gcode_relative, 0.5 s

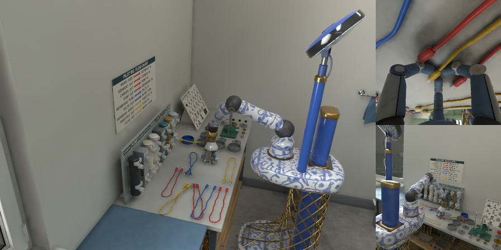R 503 -61 1, -3 20 -98, -91 -42 -5, 18, tips 0 -18 133, 13 8 130, -15 9 133. Base. Camera 150 1779 1158, 25 -87 -43, -96 -28 2

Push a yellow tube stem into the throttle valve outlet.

G91 G1 X0.4 Y0.2 Z2.1 A0.0 B0.0 C0.0 S0.0
M100 (thumb) 0.0 12.5 -8.8
M100 (index) -16.7 -9.3 -14.2
M100 (middle) 17.7 -10.5 -14.6
